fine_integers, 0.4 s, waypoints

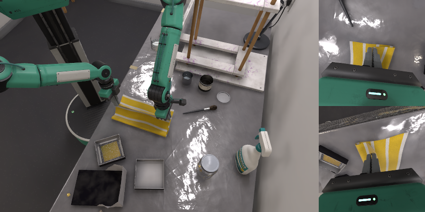R 444 146 74, 27 6 -96, -67 72 -15, 3. L 631 350 75, 9 20 -98, 70 -71 -8, 3. Camera 1034 119 948, -47 21 -86, 43 90 -1
44412,14627,7385,-10723,26551,-718,253,63094,35022,7460,-27606,-11225,-2446,268

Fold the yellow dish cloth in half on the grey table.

43198,15910,5826,-10651,26382,-716,565,61841,36235,5825,-27238,-11082,-2944,577
